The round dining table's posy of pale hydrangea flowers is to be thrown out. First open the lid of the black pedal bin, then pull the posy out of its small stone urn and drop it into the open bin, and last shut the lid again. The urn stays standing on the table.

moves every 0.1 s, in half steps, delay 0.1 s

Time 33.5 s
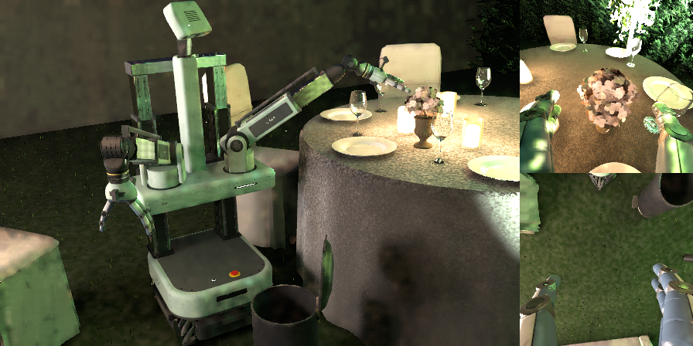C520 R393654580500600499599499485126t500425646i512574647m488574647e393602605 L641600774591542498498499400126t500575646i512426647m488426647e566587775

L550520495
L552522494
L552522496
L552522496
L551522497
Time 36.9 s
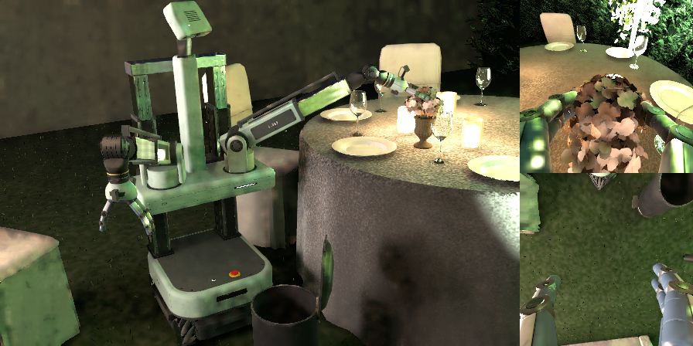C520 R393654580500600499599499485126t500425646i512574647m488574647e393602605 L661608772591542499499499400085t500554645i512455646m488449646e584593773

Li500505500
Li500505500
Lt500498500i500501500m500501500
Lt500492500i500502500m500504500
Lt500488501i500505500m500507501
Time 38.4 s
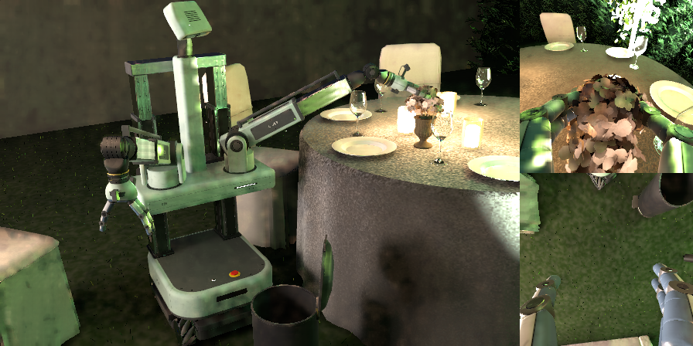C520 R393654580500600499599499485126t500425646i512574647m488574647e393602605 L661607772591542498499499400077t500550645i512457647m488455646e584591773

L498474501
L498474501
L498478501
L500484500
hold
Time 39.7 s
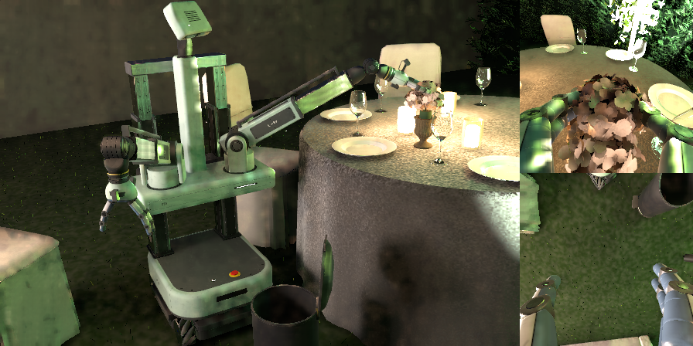C520 R393654580500600499599499485126t500425646i512574647m488574647e393602605 L661602772591542498499499400077t500550645i512457647m488455646e584587773

L497478499
L497474499
L498472501
L496470501
L496470501
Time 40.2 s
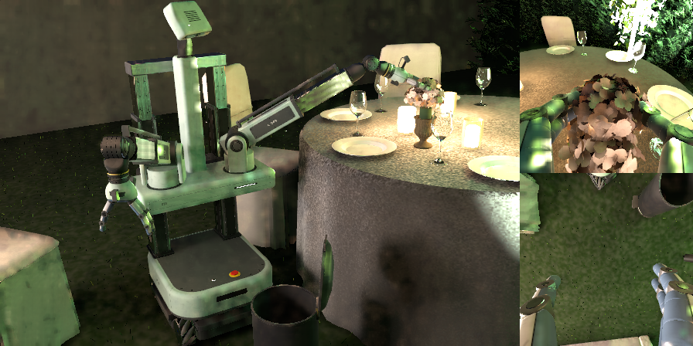C520 R393654580500600499599499485126t500425646i512574647m488574647e393602605 L661598772591542498499499400077t500550645i512457647m488455646e584583773

L498468501
L497468499
L497468499
L497470499
L500470500
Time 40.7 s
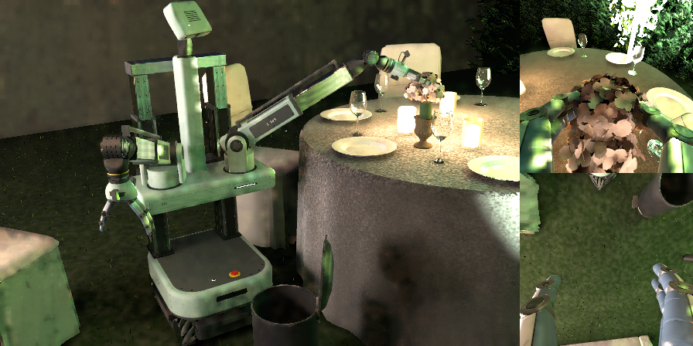C520 R393654580500600499599499485126t500425646i512574647m488574647e393602605 L660592772591542498499499400077t500550645i512457647m488455646e584578773

L500470500
L500470500
L497470499
L497470499
L499470498
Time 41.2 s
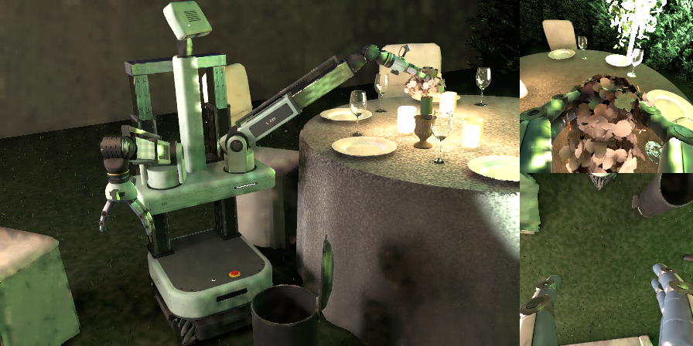C520 R393654580500600499599499485126t500425646i512574647m488574647e393602605 L660587772591542498499499400077t500550645i512457647m488455647e584574773

L500470500
L500472500
L500476500
L500480500
L500486500
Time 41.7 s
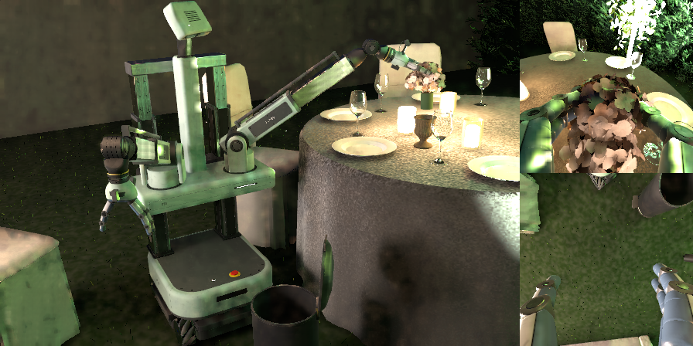C520 R393654580500600499599499485126t500425646i512574647m488574647e393602605 L660582772591542498499499400077t500550645i512457647m488455647e585570773

hold
L497494499
hold
hold
hold
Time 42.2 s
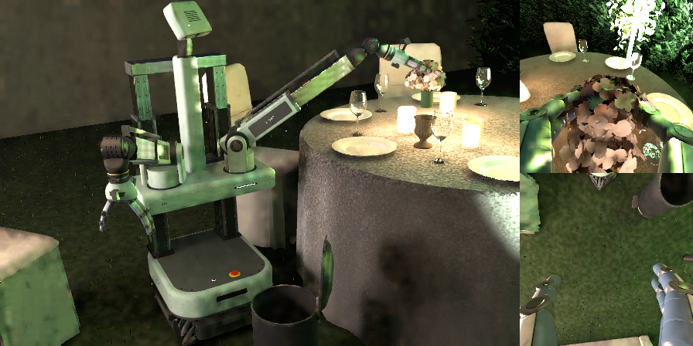C520 R393654580500600499599499485126t500425646i512574647m488574647e393602605 L660581772591542498499499400077t500550645i512457647m488455647e585569773

hold
L497498497
L491498495
L479496491500502500500
L467496487
L451496481
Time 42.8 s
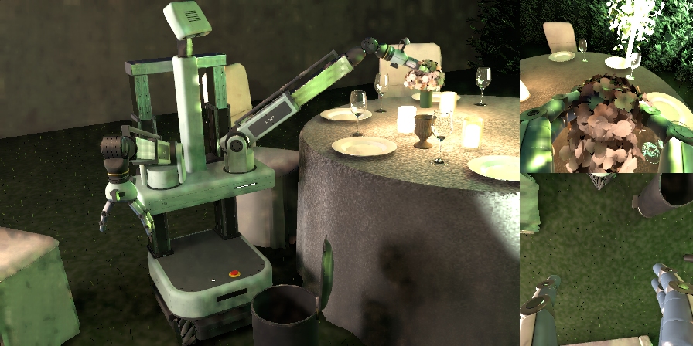C520 R393654580500600499599499485126t500425646i512574647m488574647e393602605 L658581771591542498498499400077t500550645i512457647m488455647e583569772

L439496472500502500500
L429496462500504500500
L419498455500506500500
L413500444500506500500
L408504436500508500500
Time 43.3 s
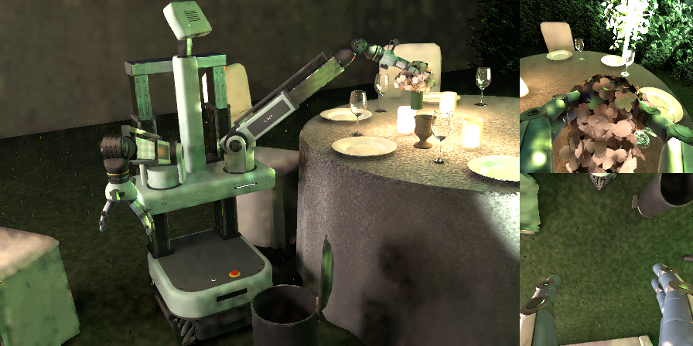C520 R393654580500600499599500485126t500425646i512574647m488574647e393602605 L645581764591542496495499400077t500550645i512457647m488455647e570570767

L405506428500510500500
L403508425501512502500
L402510421501512502500
L401512419499514503500
L404516416500514504500
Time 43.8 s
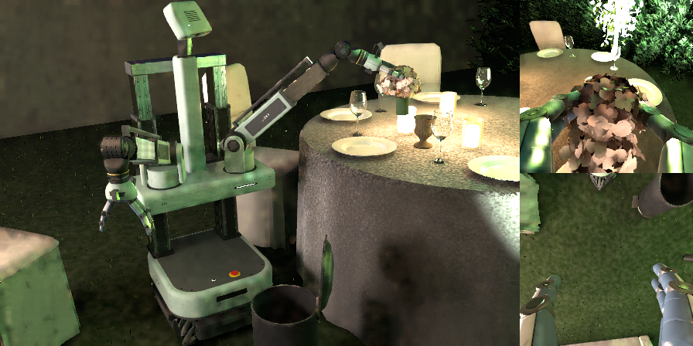C520 R393654580500600499599500485126t500425646i512574647m488574647e393602605 L626583748590542489488499401077t500550645i512457647m488455647e553573758

L406518415500516504500
L408518414501516504500
L409522413502518506500
L411524413500518506500
L411526413501518508500
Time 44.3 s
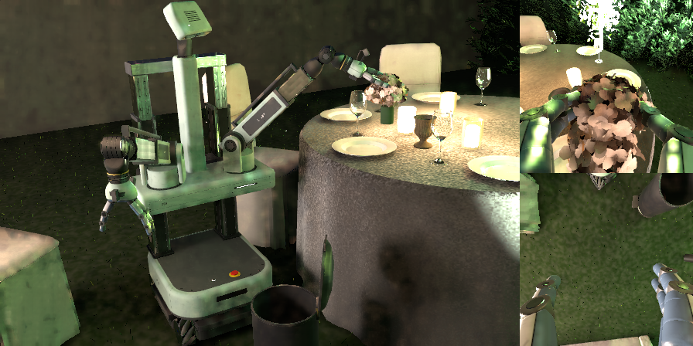C520 R393654580500600499599499485126t500425646i512574647m488574647e393602605 L608587731587545480478499403077t500550645i512457647m488455647e538576749

L411528413501518508500
L411530413503518507500
L412532415503518507500
L415532416503518507500
L416534415504520509500
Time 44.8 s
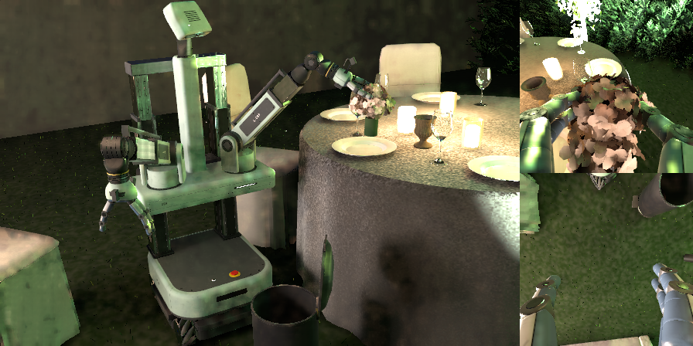C520 R393654580500600499599499485126t500425646i512574647m488574647e393602605 L590594712581550470465500406077t500550645i512457647m488456647e526580740

L416536415504520509500
L417538417504520509500
L418542419504520509500
L419544420504520509500
L419548420504520511500
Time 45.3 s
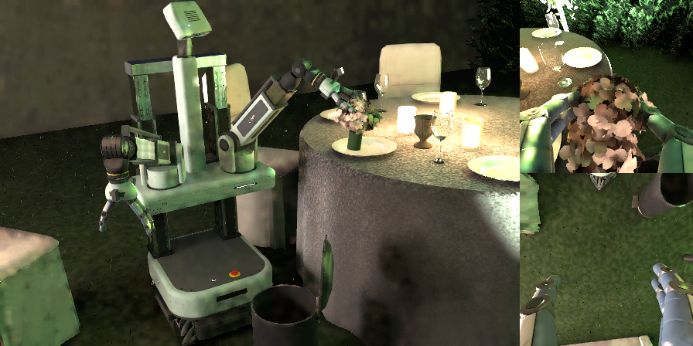C520 R393654580500600499599499485126t500425646i512574647m488574647e393602605 L575602697574555462455500411076t500550645i512457647m488456647e517585731

L419550420504520511500
L419552420506520510500
L418552423506520510500
L418556423506520510500
L418558425506520510500
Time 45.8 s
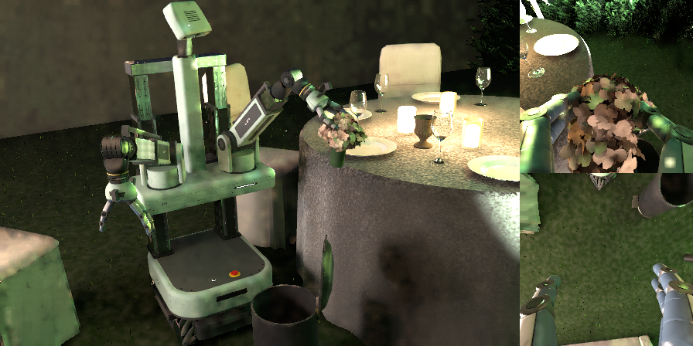C520 R393654580500600499599499485126t500425646i512574647m488574647e393602605 L560612681565561455444499417076t500550645i512458647m488456647e508591722

L418560425508518510500
L422564428508518510500
L421566431508518510500
L421570432508518510500
L421574432508516510500
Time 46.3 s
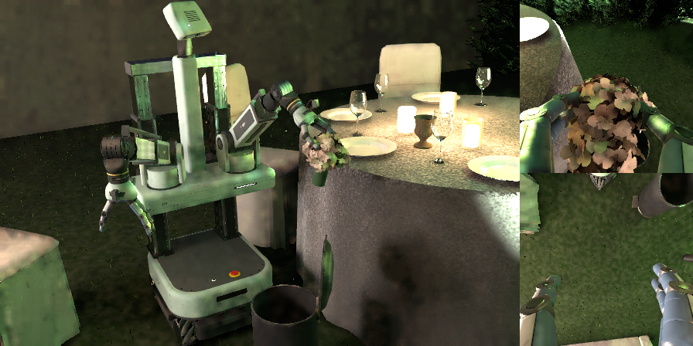C520 R393654580500600499599499485126t500425646i512574647m488574647e393602605 L544626666555568451434500425076t500550645i512458647m488456647e501598713

L422576434508516510500
L425580435508514510500
L426584439507514508500
L428588443507512508500
L430590448507510508500
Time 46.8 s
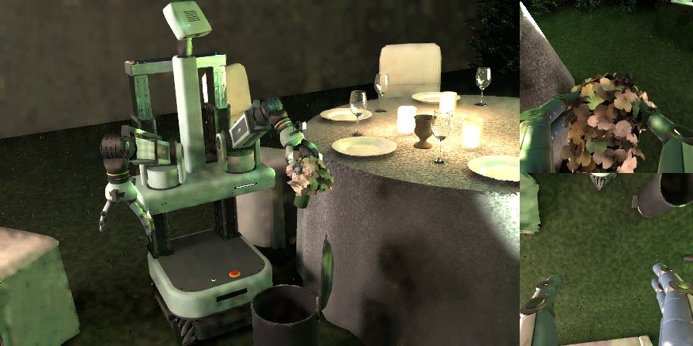C520 R393654580500600499599499485126t500425646i512574647m488574647e393602605 L529642653547573451427500431076t500550645i512458647m488456647e493608703

L433594451507508508500
L437600454507506506500
L440604457507504506500
L445608464
L448610467504502505500
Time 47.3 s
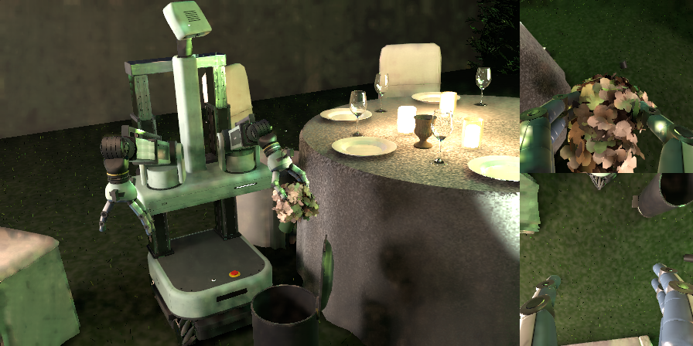C520 R393654580500600499599499485126t500425646i512574647m488574647e393602605 L516664643542577453425500434076t500550645i512458647m488456647e486622695

L452616472
L456620477
L462622481
L468624485
L474626489
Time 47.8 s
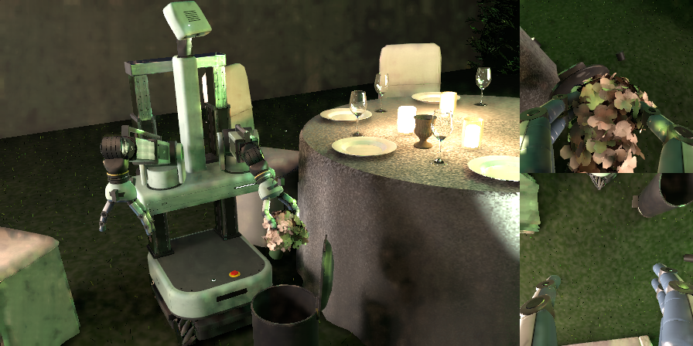C520 R393654580500600499599499485126t500425646i512574647m488574647e393602605 L509686639541578453425500434076t500550645i512458647m488456647e480640691

L479628496
L484630498
L489630500
L494630500
L499628503
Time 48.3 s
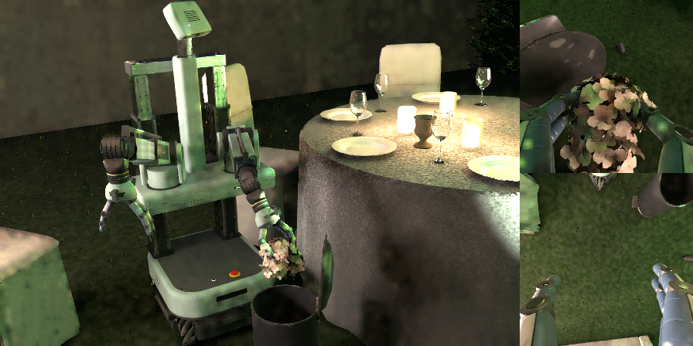C520 R393654580500600499599499485126t500425646i512574647m488574647e393602605 L506712637541578453425500434076t500550645i512458647m488456647e478660690

L500626506
L503622507
L503614507
L505606507
L507596506
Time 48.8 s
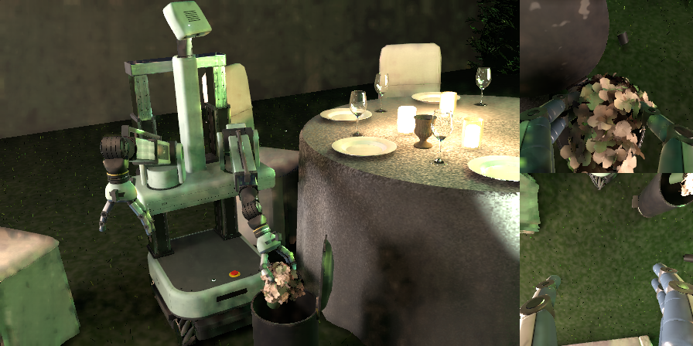C520 R393654580500600499599499485126t500425646i512574647m488574647e393602605 L506736638541578453425500434076t500550645i512458647m488456647e478679689

L507586506
L506570504
L504556505
L503540503
L501526502
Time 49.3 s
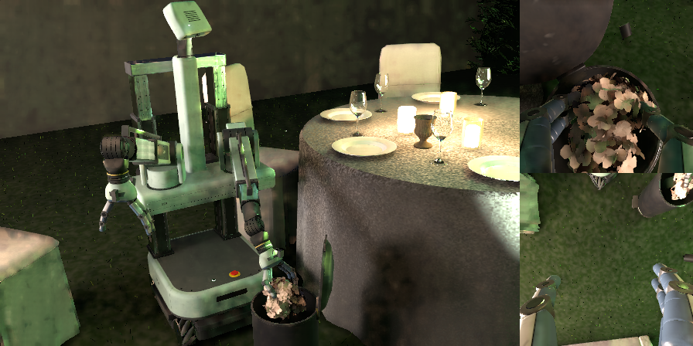C520 R393654580500600499599499485126t500425646i512574647m488574647e393602605 L508750639541578453424500434076t500550645i512458647m488456647e479691689

L501514502
hold
hold
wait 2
L500500500t500490500i500510499m500505500
Lt500500501i500500501m500500501
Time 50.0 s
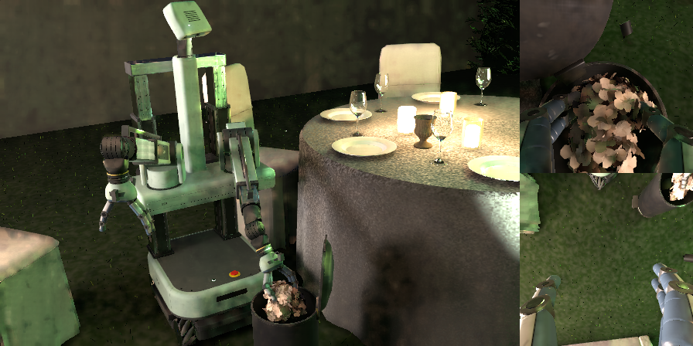C520 R393654580500600499599499485126t500425646i512574647m488574647e393602605 L508752639541578453424500434076t500550645i512458647m488456647e480693689

Lt500502500i500498500m500498500
Lt500504500i500496500m500496500
Lt500509499i500487499m500489499
Lt500514500i500481500m500483500
Lt500510500
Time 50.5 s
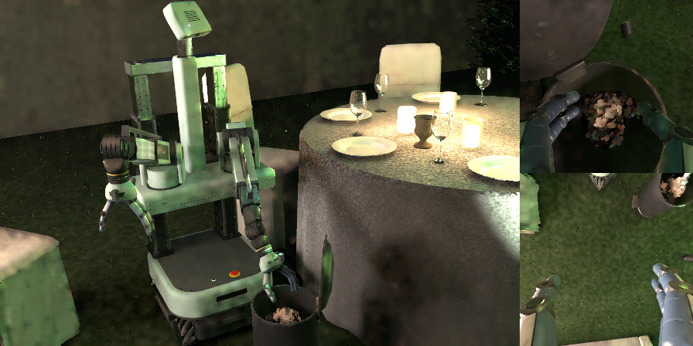C520 R393654580500600499599499485126t500425646i512574647m488574647e393602605 L508752639541578453424500434091t500557645i512449647m488448647e480693689

Lt500505500
hold
Lt500499500
hold
hold
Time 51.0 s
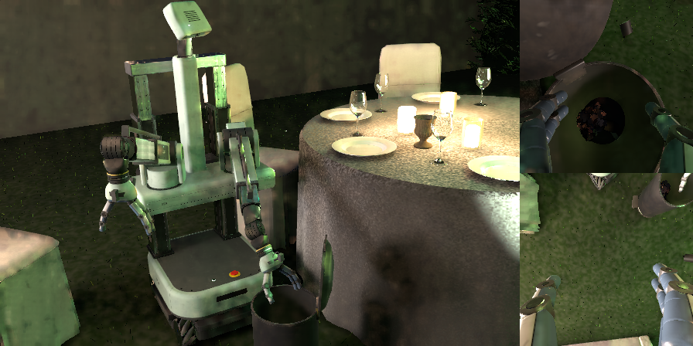C520 R393654580500600499599499485126t500425646i512574647m488574647e393602605 L508752639541578453424500434110t500564645i512437647m488437647e480693689

hold
hold
L500492500
L498484501
L496470501
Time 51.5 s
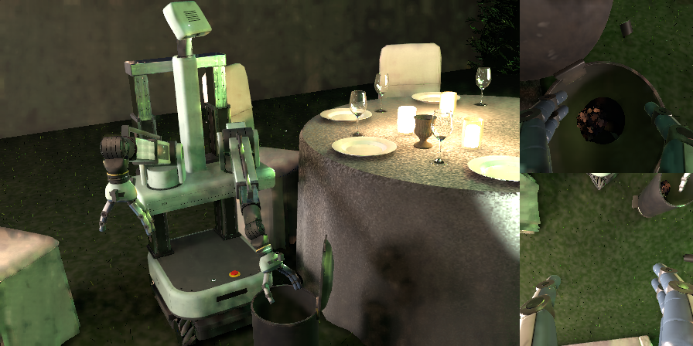C520 R393654580500600499599499485126t500425646i512574647m488574647e393602605 L508751639541578453424500434110t500564645i512437647m488437647e479692689

L494456502i500499500m500499500
L494438502503502501500t500495501i500502500m500502500
L494426502t500496500i500504499m500503499
L494412502504506500500t500497500
L496404501506508500500t500499500i500501500m500501500
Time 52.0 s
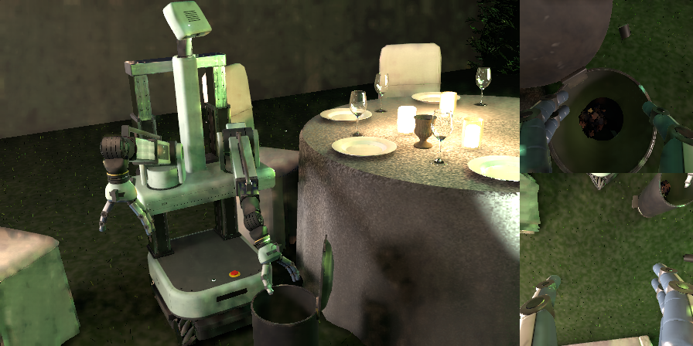C520 R393654580500600499599499485126t500425646i512574647m488574647e393602605 L506740640540579453424500435103t500560646i512440646m488440647e479682690

L496398501509512501500t500492501i500505501m500506501
L500396500512514502500t500492500i500506500m500505500
L503396501514516503500t500498500i500504500
L506398500516520502500t500495499i500508499m500508499
L511402500518522501500t500494499i500505500m500505500
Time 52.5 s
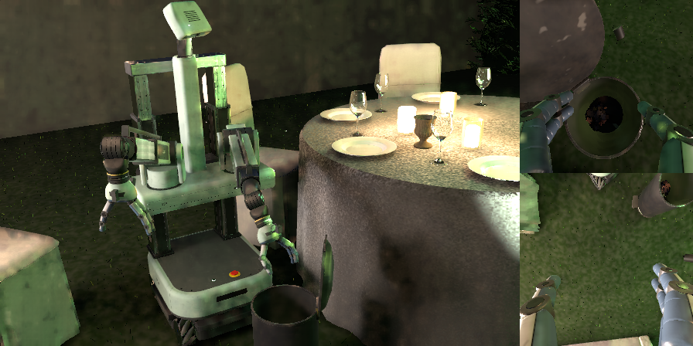C520 R393654580500600499599499485126t500425646i512574647m488574647e393602605 L506720640535583456418504443090t500554646i512446647m488446647e481665690

L514408499520524501500t500493499i500510500m500510500
L516412498522524502500t500493500i500506500m500506500
L520416496522526502500t500494500i500510500m500510500
L523420497522526502500t500494500i500505500m500510500
L525422497523528504500t500494500i500510500m500510500
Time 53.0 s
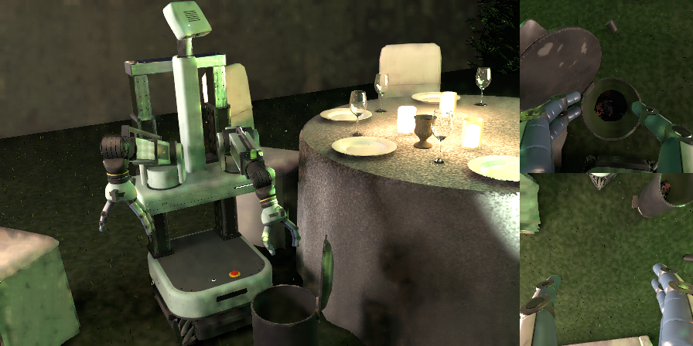C520 R393654580500600499599499485126t500425646i512574647m488574647e393602605 L510703639527589464410510459067t500543645i512458647m488459646e487649685

L526426496525528503500t500493500i500505500m500505500
L529430493525530503500t500489500i500510500m500505500
L531436492525530503500t500490500i500505500m500505500
L534438493525530503500t500495500i500505500m500505500
L536442492527530502500t500495500i500505500m500505500
